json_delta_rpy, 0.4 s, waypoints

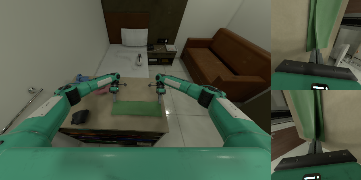R 556 -210 835, -71 3 -71, 71 -4 -71, 3. L 572 182 835, -70 3 -71, -71 3 70, 3. Base. Head 0 50. Camera 135 0 1506, 64 0 -77, 0 -100 0

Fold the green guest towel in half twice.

{"right": {"position": {"x": 2.4, "y": 0.4, "z": -12.7}, "rotation": {"roll": 0.0, "pitch": 1.1, "yaw": 0.0}, "grip": 0.00}, "left": {"position": {"x": 2.4, "y": -0.2, "z": -12.5}, "rotation": {"roll": 0.4, "pitch": 1.1, "yaw": 0.1}, "grip": 0.00}, "base": {"forward": 0.0, "left": 0.1, "turn_left": 0.0}}
